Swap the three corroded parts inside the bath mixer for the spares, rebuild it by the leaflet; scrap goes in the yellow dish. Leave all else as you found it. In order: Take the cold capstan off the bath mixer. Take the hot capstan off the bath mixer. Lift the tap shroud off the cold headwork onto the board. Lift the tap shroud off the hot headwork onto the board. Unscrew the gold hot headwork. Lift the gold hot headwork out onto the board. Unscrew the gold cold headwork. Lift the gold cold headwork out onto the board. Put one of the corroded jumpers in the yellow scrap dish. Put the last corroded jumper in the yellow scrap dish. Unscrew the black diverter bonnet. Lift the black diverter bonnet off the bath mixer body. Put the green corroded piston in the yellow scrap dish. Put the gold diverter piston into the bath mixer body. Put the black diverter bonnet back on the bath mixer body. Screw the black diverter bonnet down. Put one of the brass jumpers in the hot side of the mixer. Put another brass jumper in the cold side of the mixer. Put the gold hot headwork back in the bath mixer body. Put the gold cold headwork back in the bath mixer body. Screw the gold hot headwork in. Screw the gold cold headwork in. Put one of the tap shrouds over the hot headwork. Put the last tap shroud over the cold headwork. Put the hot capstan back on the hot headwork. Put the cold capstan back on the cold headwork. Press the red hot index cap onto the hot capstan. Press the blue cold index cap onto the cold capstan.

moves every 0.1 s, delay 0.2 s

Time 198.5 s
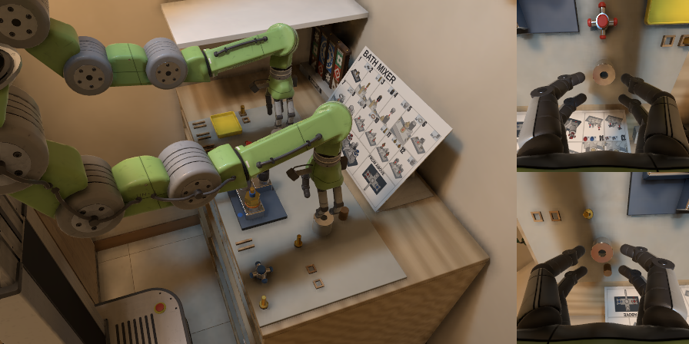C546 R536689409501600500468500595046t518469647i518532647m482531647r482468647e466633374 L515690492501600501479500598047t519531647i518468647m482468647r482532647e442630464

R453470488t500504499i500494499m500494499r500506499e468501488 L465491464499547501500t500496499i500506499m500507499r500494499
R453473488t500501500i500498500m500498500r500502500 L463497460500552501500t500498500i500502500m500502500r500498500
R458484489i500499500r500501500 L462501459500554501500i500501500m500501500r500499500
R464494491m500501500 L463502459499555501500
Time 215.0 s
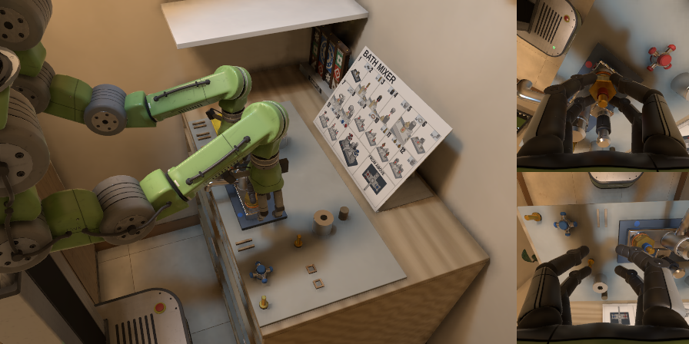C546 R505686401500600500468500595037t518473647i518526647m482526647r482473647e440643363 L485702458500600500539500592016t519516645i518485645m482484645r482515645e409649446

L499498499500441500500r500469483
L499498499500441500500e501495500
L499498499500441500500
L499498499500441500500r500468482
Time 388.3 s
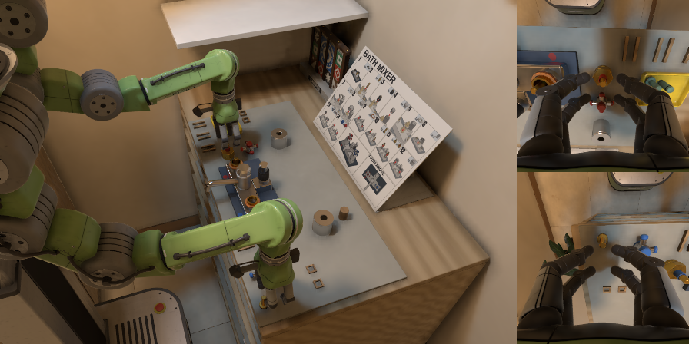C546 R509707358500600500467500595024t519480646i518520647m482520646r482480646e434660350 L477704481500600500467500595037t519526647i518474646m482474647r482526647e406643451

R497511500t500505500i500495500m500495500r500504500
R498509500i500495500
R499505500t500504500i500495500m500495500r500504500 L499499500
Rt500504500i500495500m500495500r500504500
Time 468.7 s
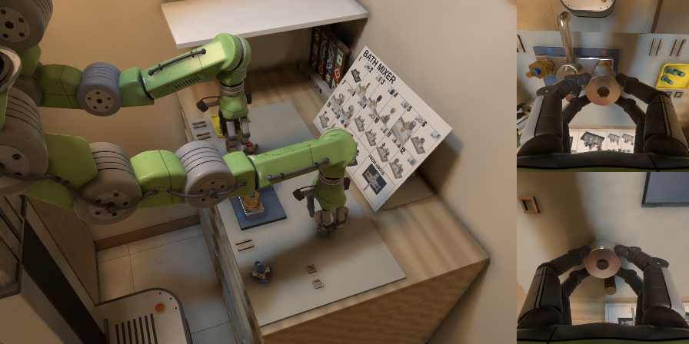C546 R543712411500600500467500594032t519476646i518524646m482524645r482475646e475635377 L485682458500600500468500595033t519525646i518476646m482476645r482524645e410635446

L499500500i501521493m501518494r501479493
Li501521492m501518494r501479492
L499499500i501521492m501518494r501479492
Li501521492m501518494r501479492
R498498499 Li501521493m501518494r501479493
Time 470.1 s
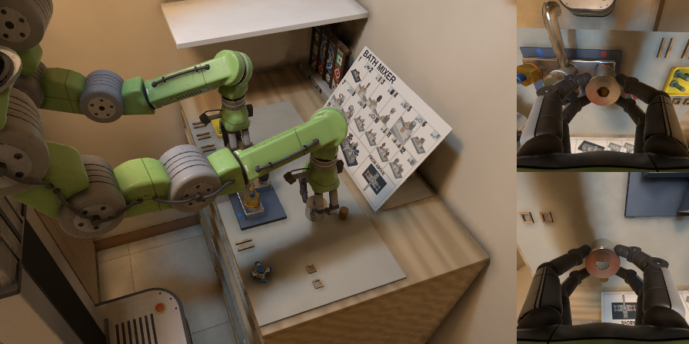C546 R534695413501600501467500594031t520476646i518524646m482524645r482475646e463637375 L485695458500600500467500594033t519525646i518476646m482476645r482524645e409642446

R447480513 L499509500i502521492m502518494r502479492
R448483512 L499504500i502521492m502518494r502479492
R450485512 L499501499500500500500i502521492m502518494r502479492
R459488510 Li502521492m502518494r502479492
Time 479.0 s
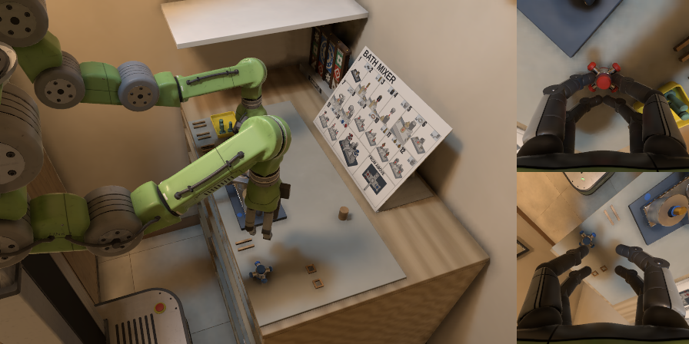C546 R505686382500600501533499594038t518473647i518527647m482527647r482473647e436645356 L496716490500600500410500543020t518519646i518482646m482493643r482508643e426643460

R502532484499507500500
R500533493
R499531497
R499525499500500499500
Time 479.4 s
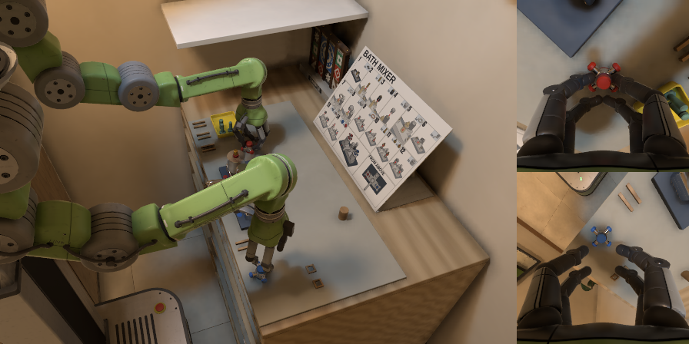C546 R507699374499600500544500590038t518473647i518527647m482527647r482473647e434652354 L496716490500600500410500543020t518519646i518482646m482493643r482508643e426643460

R500518499
R500511499
R500506499
hold
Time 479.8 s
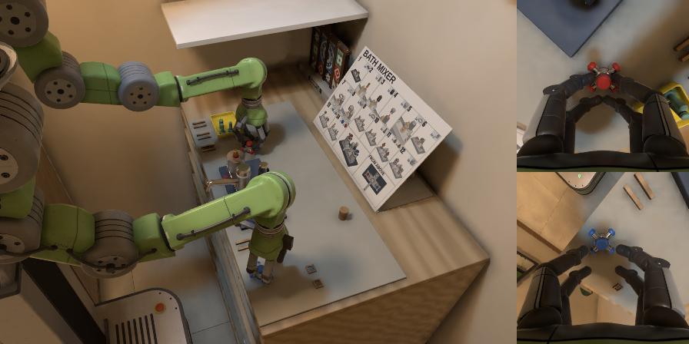C546 R507708374500600500544500590038t518473647i518527647m482527647r482473647e433656353 L496716490500600500410500543020t518519646i518482646m482493643r482508643e426643460

hold
hold
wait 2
R499502499
R498506499
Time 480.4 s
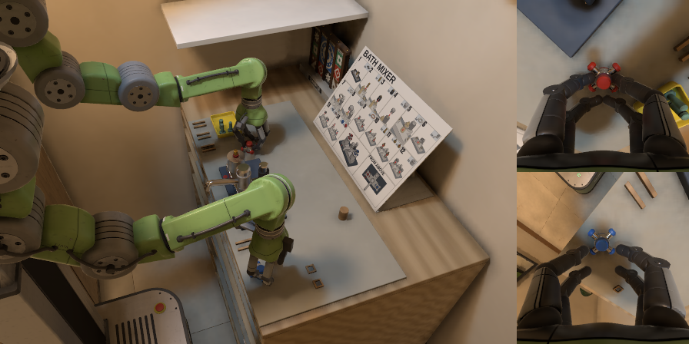C546 R507709374500600500544500590038t518473647i518527647m482527647r482473647e433656353 L496716490500600500410500543020t518519646i518482646m482493643r482508643e426643460

R498512500
R498516500t500503500i500497500m500497500r500503500
R499513500t500509500i500492500m500492500r500508500
R499508499t500513500i500488500m500488500r500512500
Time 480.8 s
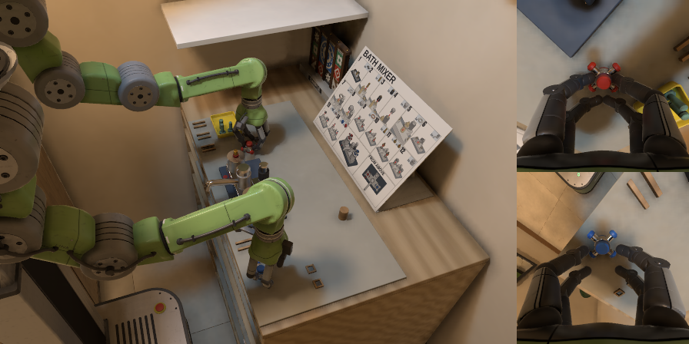C546 R507714374500600500544500590035t518475647i518525647m482525646r482475647e433657353 L496716490500600500410500543020t518519646i518482646m482493643r482508643e426643460

Rt500511500i500488500m500488500r500512500
Rt500503498i500495498m500496498r500505498
Rt500508495i500486494m500490495r500510495
Rt500515492i500477489m500484491r500516491
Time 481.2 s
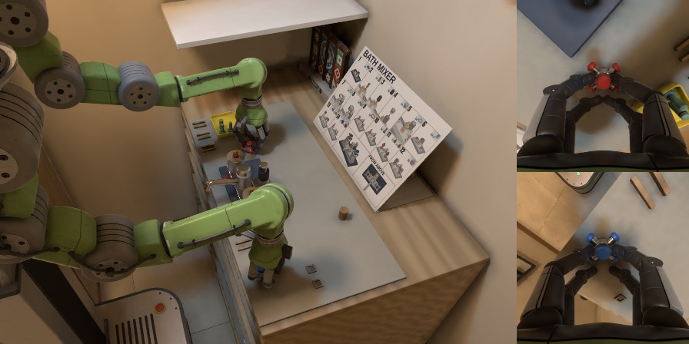C546 R507715374500600500544500590022t518482648i518520648m482514646r482486646e433658353 L496716490500600500410500543020t518519646i518482646m482493643r482508643e426643460

Rt500516493m500484492r500515492
Rt500518493i500476490m500488495r500512495
hold
hold
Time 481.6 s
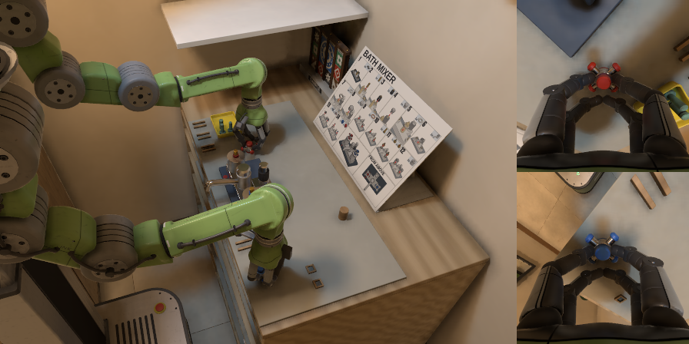C546 R507716374500600500544500590020t518483646i518518646m482506641r482494641e432658353 L496716490500600500410500543020t518519646i518482646m482493643r482508643e426643460

R499499500i500475489
hold
R499499500
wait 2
L499494499
L499488499
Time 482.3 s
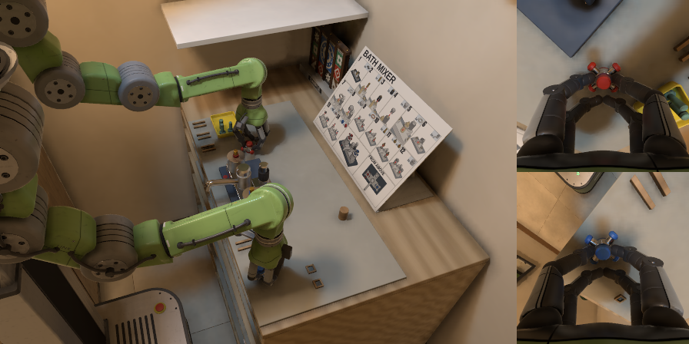C546 R507716374500600500544500590019t518483646i518518646m482506642r482495642e432658353 L496716490500600500410500543020t518519646i518482646m482493643r482508643e426643460

L499479497
L497470494
L495463488t500491497i500511496m500501499r500498499
L493461482t500489496i500514495m500504498r500496498
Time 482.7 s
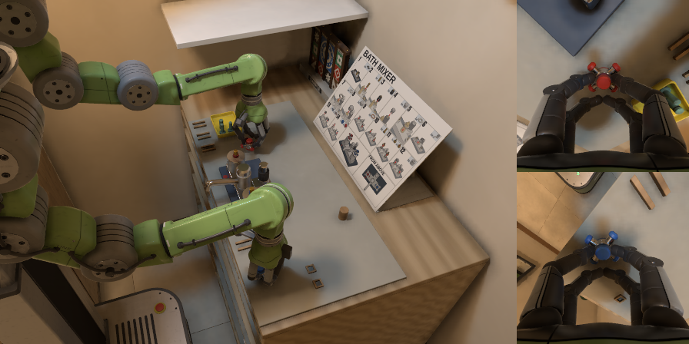C546 R507716374500600500544500590019t518483646i518518646m482506642r482495642e432658353 L496709489500600500410500543020t518519646i518483646m482493643r482508643e424641459

L491463473t500487495i500517494m500506497r500493497
L488466464t500486495i500519493m500508497r500492497
L486472458t500485493i500522491m500510495r500490495
L486478457t500483493i500524490m500512494r500488494
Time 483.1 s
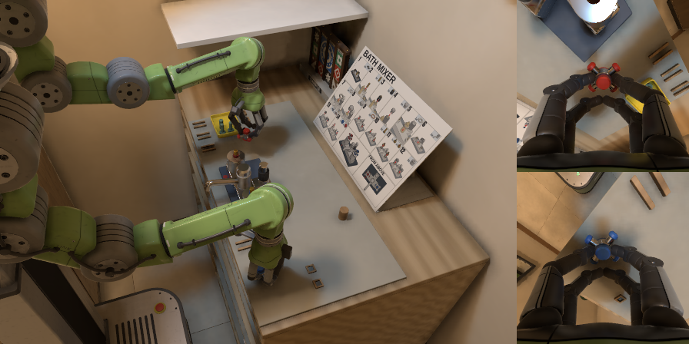C546 R507716374500600500544500590019t518483646i518518646m482506642r482495642e432658353 L493694480501600500410500543019t518518646i518483646m482494642r482506642e419637454

L488485464
R499499500 L490492474t500484493
L494498485
L498501494
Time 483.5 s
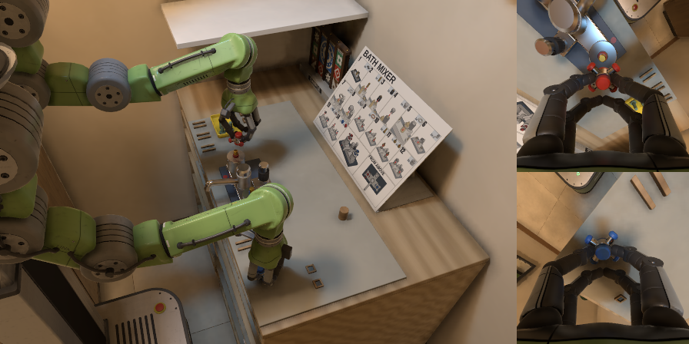C546 R507716374500600500544500590019t518483646i518518646m482506642r482495642e432658353 L488685463500600501410500543018t518517646i518483646m482494642r482506642e413634448

L499502499
L499502500
L499501500
L499500500
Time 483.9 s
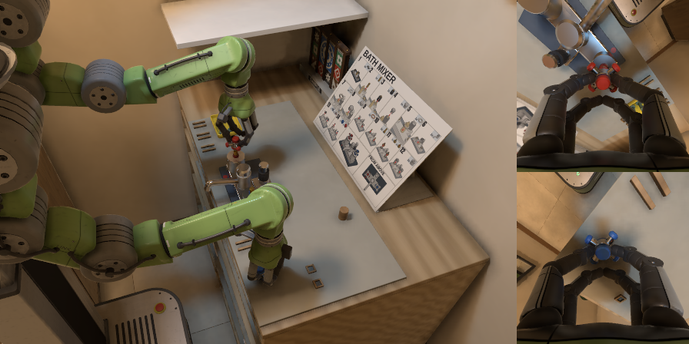C546 R507716374500600500544500590019t518483646i518518646m482506642r482495642e432658353 L487686462500600500410500543018t518517646i518483646m482494642r482506642e412634447

hold
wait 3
L499500500
hold
hold
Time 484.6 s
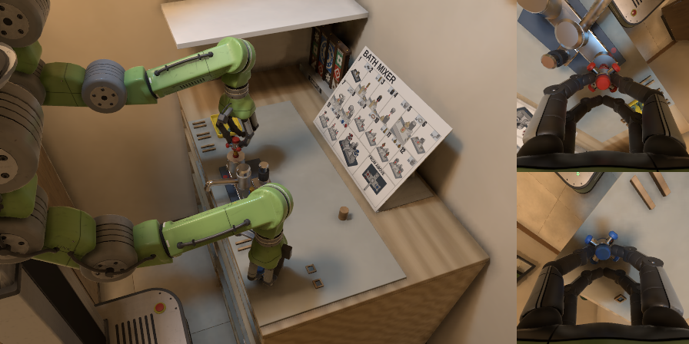C546 R507716374500600500544500590019t518483646i518518646m482506642r482495642e432658353 L487687462500600500410500543018t518517646i518483646m482494642r482506642e413634447

L498499500
hold
hold
L498501500t500475488i500537480m500523486r500477486
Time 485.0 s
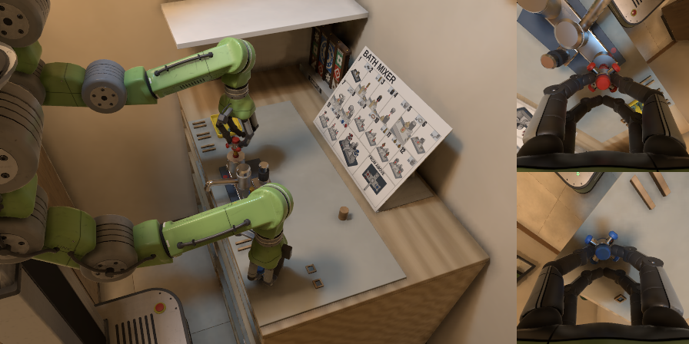C546 R507716374500600500544500590019t518483646i518518646m482506642r482495642e432658353 L487687462500600500410500543018t518517646i518483646m482494642r482506642e412634447

L497503499t500466479i500548466m500534474r500466474
L497506499500499500500t500465478i500548465m500534473r500466473
L497508499t500472485i500540476m500528481r500472481
L498507500t500490497i500515495m500510495r500490495
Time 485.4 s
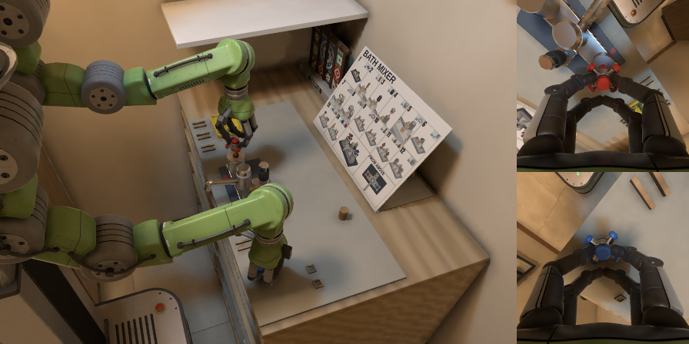C546 R507716374500600500544500590019t518483646i518518646m482506642r482495642e432658353 L487688462500600500410500543016t518516645i518484646m482495641r482505642e412635447

L498506500t500501500i500500501m500499500r500501500
Lt500502500i500499500m500499500r500501500
Lt500503500i500499499m500498500r500501500
Lt500503500i500499499m500498500r500502500
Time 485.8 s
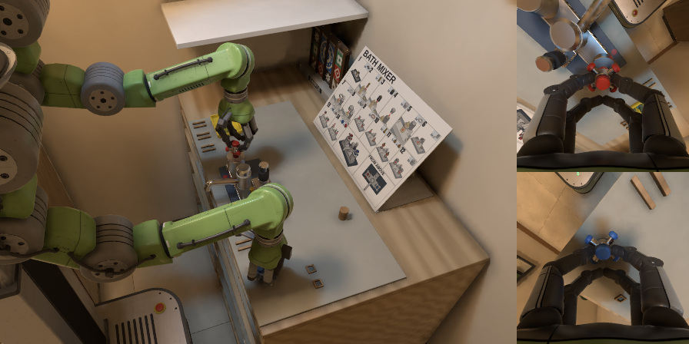C546 R507716374500600500544500590019t518483646i518518646m482506642r482495642e432658353 L487690462500600500410500543021t518518645i518481647m482493642r482507643e412636447

Lt500506501i500496500m500493501r500507501
L498499500t500506501i500495500m500488503r500512503
L499495500t500503501m500488503r500512503
L500486501i500498500m500490503r500510503
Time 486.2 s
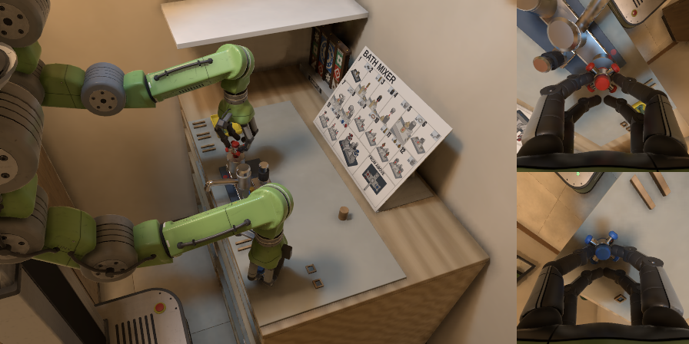C546 R507716374500600500544500590019t518483646i518518646m482506642r482495642e432658353 L487691462499600500410500543030t518524646i518477647m482487643r482513644e411636447

L500479502t500498500i500503500m500499502r500500502
L500482501t500495500i500505500m500502501r500497501
L500489500t500495500i500505500m500504500r500495500e503500501
Lt500495500i500505500m500505500r500495500
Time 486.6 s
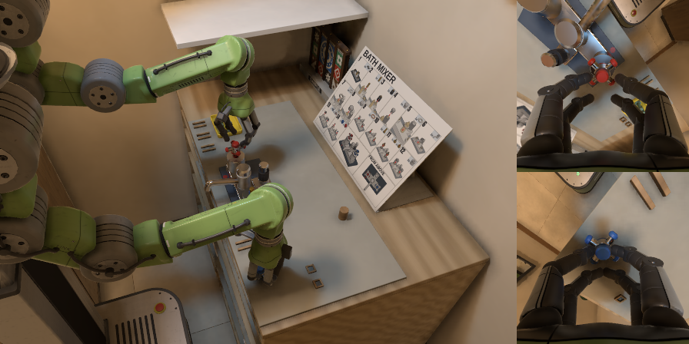C546 R507716374500600500544500590019t518483646i518518646m482506642r482495642e432658353 L487684462500600500410500543029t518523646i518478647m482480647r482519647e412633447

Re501496500 L499498500t500495500i500505500m500505500r500495500e502503500
Re501495500 Lt500495500i500505500m500504500r500495500e500499500
Lt500495500i500505500m500505500r500495500
Lt500495500i500505500m500505500r500495500
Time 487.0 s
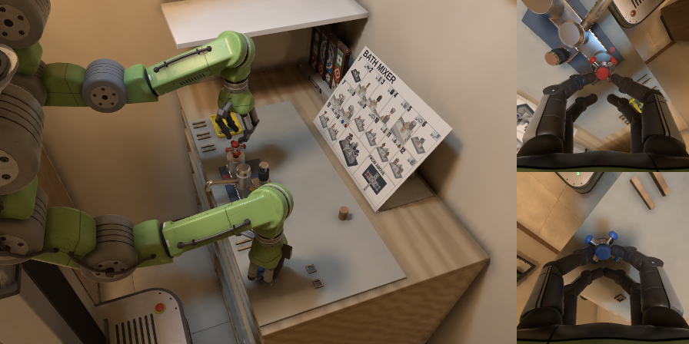C546 R507715374500600500544500590019t518483646i518518646m482506642r482495642e432658353 L487683463500600500410500543016t518516647i518484647m482485646r482513647e413634448

Lt500495500i500505500m500505500r500495500
Lt500495500i500505500m500505500r500495500
R499497500 Lt500495500i500505500m500505500r500495500
R499493500 Lt500495500i500505500m500505500
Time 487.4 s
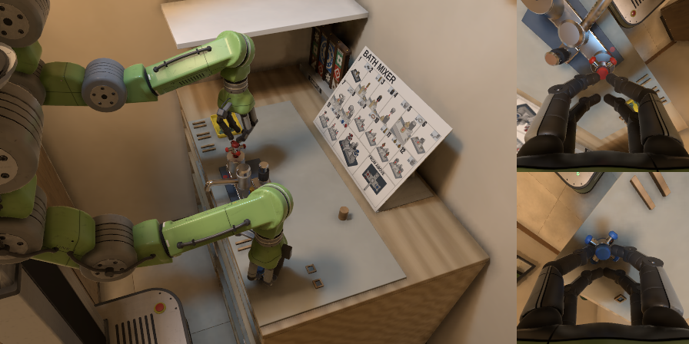C546 R507716374500600500544500590019t518483646i518518646m482506642r482495642e432658353 L487683462500600500410500543004t518510647i518489647m482491647r482508647e413634448

R499486502 L499501500t500496500i500505500
R498478504 L499504500t500491496i500514494m500514493r500485493
R498470508 L499507500t500479487i500531480m500532480r500467479
R497465513 L498509500t500468477i500544463m500545463r500455462
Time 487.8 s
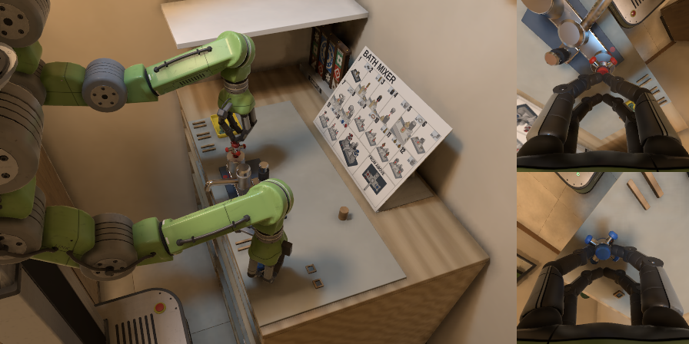C546 R507709375500600500544500590019t518483646i518518646m482506642r482495642e433656353 L487684462499600500410500543000t518505646i518494647m482494647r482505647e413634448

R496466522 L498510500t500466474i500546459m500547458r500453457
R496469530 L498513500r500453457
R496474538 L498515500
R495479545 L498515501
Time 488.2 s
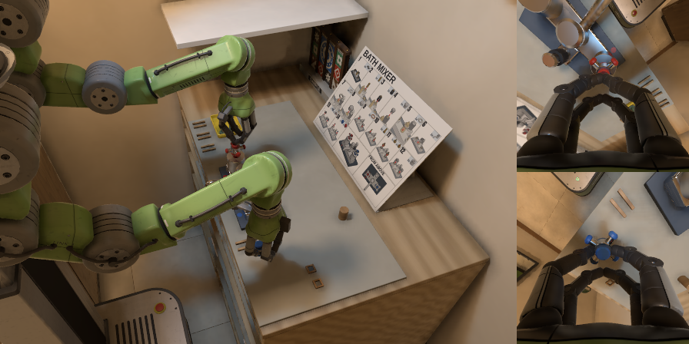C546 R505696383501600500544500590019t518483646i518518646m482506642r482495642e435651356 L487686462500600499410500543000t518503645i518495645m482496646r482504647e413635448

R494482550 L498514501
R494484552
R495487550
R496490546
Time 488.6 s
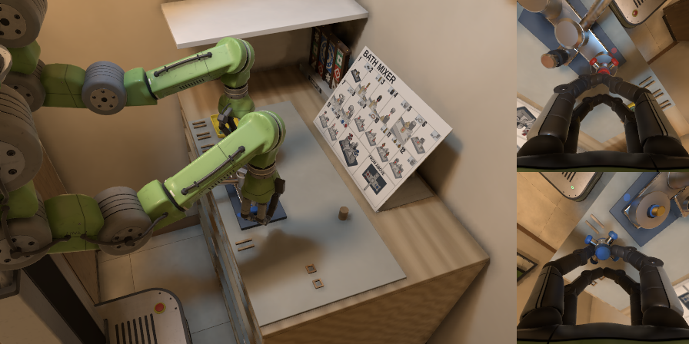C546 R502688403501600499544500590019t518483646i518518646m482506642r482495642e440647364 L487687462500600499410501543000t518503645i518495645m482496646r482504646e413636448

R497494537
R498497527
R499500516
R501502506
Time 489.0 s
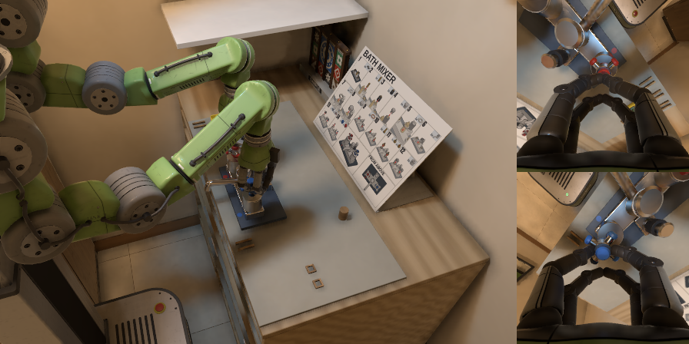C546 R501685419500600499544501590019t518483646i518518646m482506642r482495642e444645372 L487687462500600499410501543000t518503645i518495645m482496646r482504646e413636448

R501503502
hold
R502502501
hold
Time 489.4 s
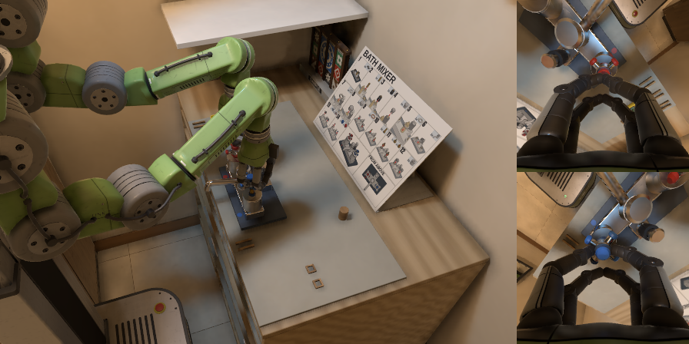C546 R500686420500600500544500590019t518483646i518518646m482506642r482495642e445645373 L487687462500600499410501543000t518503645i518495645m482496646r482504646e413636448

R501501500t500516494i499474488
hold
R501500501
hold
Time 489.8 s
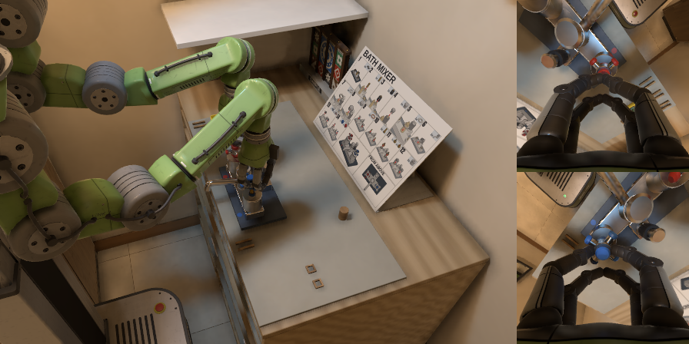C546 R501686420500600500544500590019t518482647i518517646m482506642r482495642e445646373 L487687462500600499410501543000t518503645i518495645m482496646r482504646e413636448

Ri499476489
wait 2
R502501502
hold
R502501502
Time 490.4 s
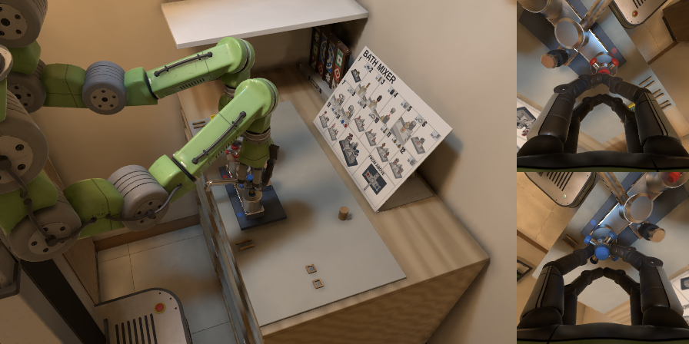C546 R501686420500600500544500590019t518482647i518517646m482506642r482495642e445646373 L487687462500600499410501543000t518503645i518495645m482496646r482504646e413636448

R501501501
hold
hold
L498511500
L498506500
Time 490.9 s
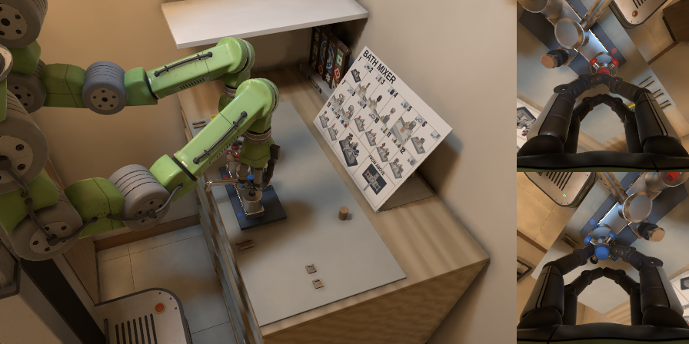C546 R501686421500600500544500590019t518482647i518517646m482506642r482495642e445646373 L487687462500600499410501543000t518503645i518495645m482496646r482504646e413636448

L497497502t500474481i500539469m500540467r500459466
L496485503501502500500t500498496i500512491m500513490r500487489
L493477508501508499500t500526502i500478501m500478500r500522500
L487477515501514499500t500529502i500467501m500467501r500533500e495498504
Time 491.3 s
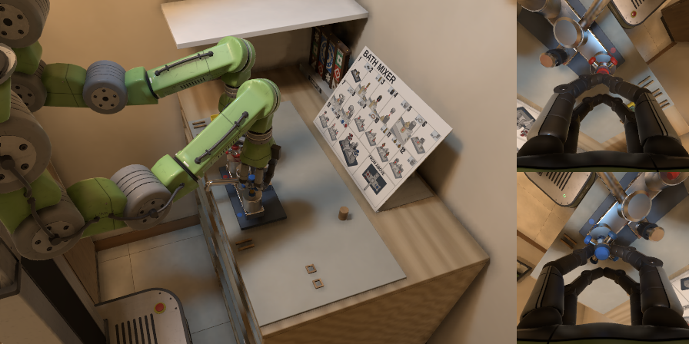C546 R502687421500600500544500590019t518482647i518517646m482506642r482495642e445646373 L487685463499600499410500544000t518505645i518495645m482495646r482505646e413634448

L480486525501521500500t500529502i500468503
L475495534500528500500
Re501494500 L472503540500532501500t500506500
L471507542500533501500
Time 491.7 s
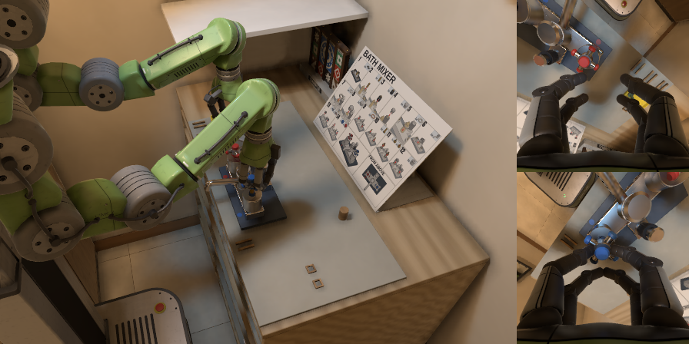C546 R501687421500600500544500590019t518482647i518517646m482506642r482495642e445646373 L478678476501600499431501573058t518538647i518464646m482464647r482536646e408635450

L474508537501529500500
L478509529501522500500
L485507518501514501500
L492504508501508501500
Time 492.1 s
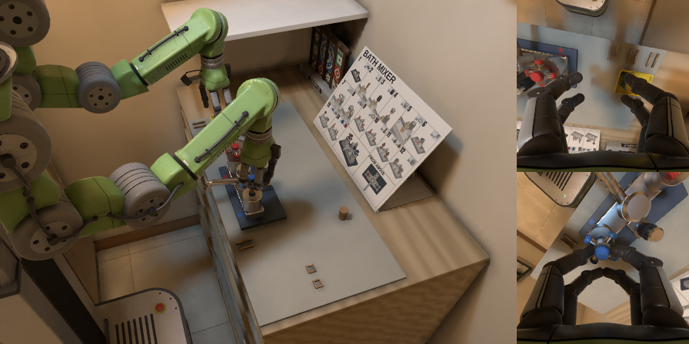C546 R502687421500600500544500590019t518482647i518517646m482506642r482495642e445645373 L468682490500600499463501593059t518538647i518463646m482463647r482538646e404640453

L497502502
hold
L499500499
hold
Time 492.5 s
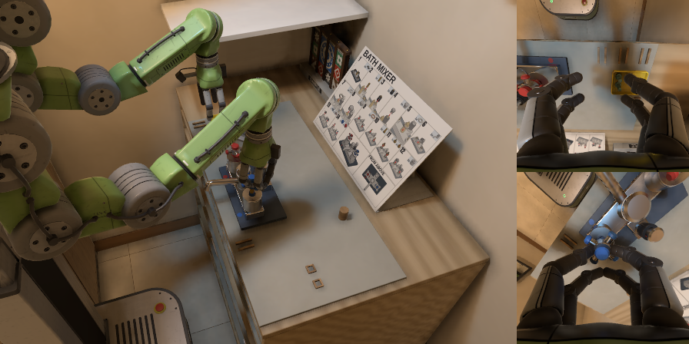C546 R502687421500600500544500590019t518482647i518517646m482506642r482495642e445645373 L467683492500600500468500595059t518538647i518463646m482463647r482538646e403641454

hold
L499499499
hold
L499499498
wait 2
R499500499500501500500
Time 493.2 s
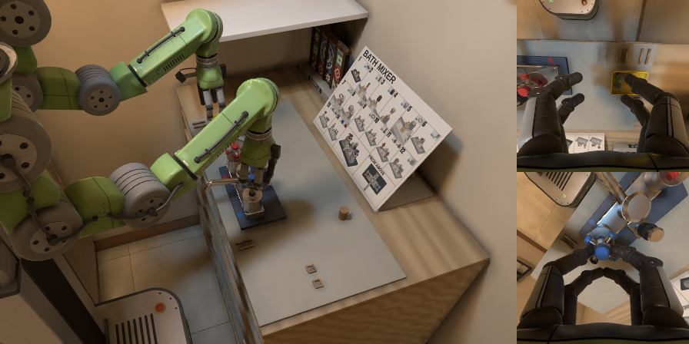C546 R502687421500600500544500590019t518482647i518517646m482506642r482495642e445645373 L467683492500600500468500595059t518538647i518463646m482463647r482538646e403641453

R498501497500506500500t500527486i499464479m500478486r500522486
R498502496500511500500t500536478i499453466m500467474r500533474
R498506496500511500500m500466474r500534474
R498509497500508500500t500529485i499460477m500472482r500527482
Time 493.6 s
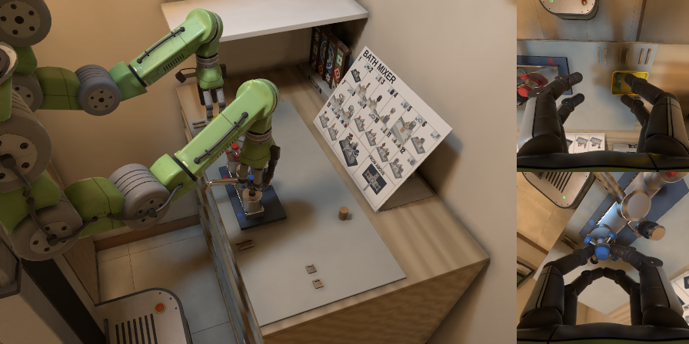C546 R501687420500600500551500586018t518483646i518517646m482505641r482495641e444646373 L467683492500600500468500595059t518538647i518463646m482463647r482538646e403641453

R499507498t500510497i500485495m500490496r500510496
R499505498t500499500i500500501m500501500r500499500
Rt500498500i500501500m500501500r500499500
Rt500498500i500501500m500502500r500498500
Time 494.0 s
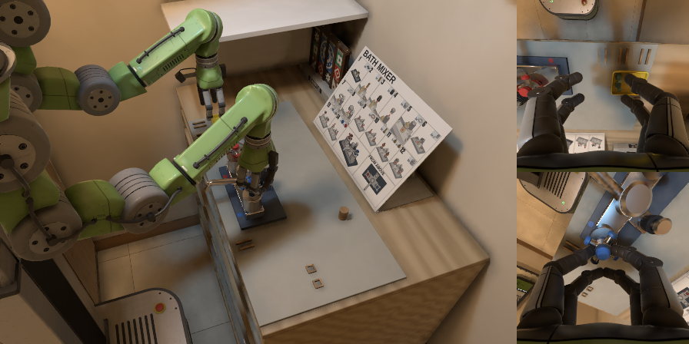C546 R501690420500600500557500582021t518482646i518519647m482507642r482494642e444647372 L467683491500600500468500595059t518538647i518463646m482463647r482538646e403641453

Rt500498500i500501499m500502500r500498500
R499501499t500495500i500505499m500508501r500492501
R499499499t501494500i500506500m500511503r500488503
R499495499i500507500m500512503r500488503
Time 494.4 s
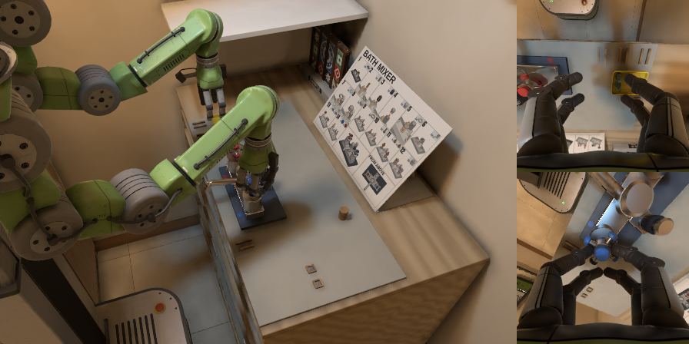C546 R501691420500600500557500582026t518479646i518521646m482510642r482491642e444648372 L467683492500600500468500595059t518538647i518463646m482463647r482538646e403641453

R499486499t500499500i500502501m500509503r500491503
R498479499t500503500i500498501m500501502r500499502
R499482499t500504500r500502501
R499489500t500504500i500495500m500496500
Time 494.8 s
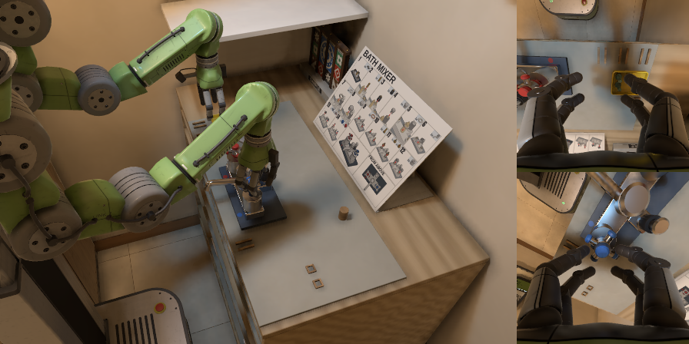C546 R501685420500600500557500582033t518476646i518525647m482521646r482480646e444645372 L467683492500600500468500595059t518538647i518463646m482463647r482538646e403641453

Rt500504500i500495500m500496500r500504500
R499498499t500504500i500495500m500496500r500504500
Rt500504500i500495500m500496500r500504500
Rt500504500i500495500m500496500r500504500
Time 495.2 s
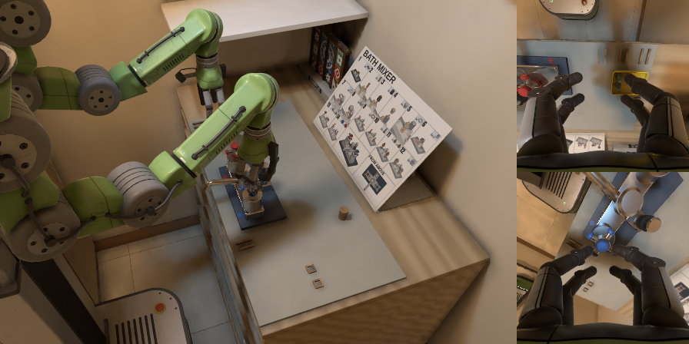C546 R501683420500600500557500582023t519481646i518520647m482517646r482483646e444644373 L467683492500600500468500595059t518538647i518463646m482463647r482538646e403641453

Rt500504500i500495500m500496500r500504500
Rt500504500i500495500m500496500r500504500
Rt500504500i500495500m500496500r500504500
Rt500504500i500495500m500496500r500504500
